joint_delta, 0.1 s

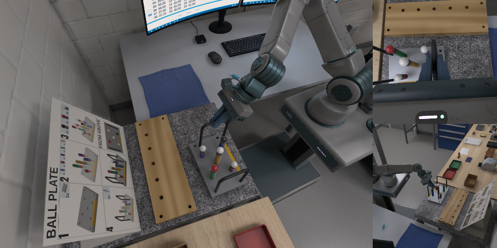R joints 76 51 95 123 93 -50 62, 571 -69 1085, 60 -2 -80, -4 -100 -1, 9. Torso joints 550. Camera 793 221 1643, -20 -49 -85, -92 40 -2

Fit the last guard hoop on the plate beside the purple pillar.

R497505492491498502491491
